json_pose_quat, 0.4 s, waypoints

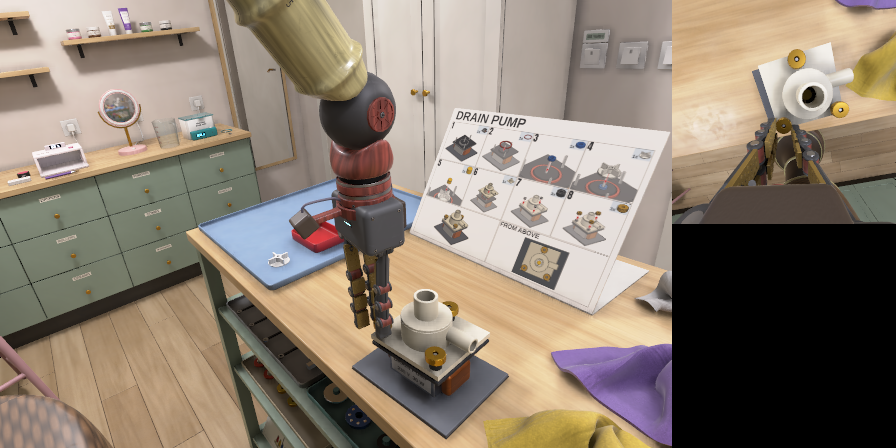R 523 -23 101, 1 1 -100, -23 -97 -1, 22. Camera 209 -385 466, 54 73 -42, 77 -63 -11
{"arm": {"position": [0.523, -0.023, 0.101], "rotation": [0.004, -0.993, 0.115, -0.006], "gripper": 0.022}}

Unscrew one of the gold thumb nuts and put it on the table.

{"arm": {"position": [0.522, -0.028, 0.101], "rotation": [-0.001, -0.993, -0.115, -0.004], "gripper": 0.037}}
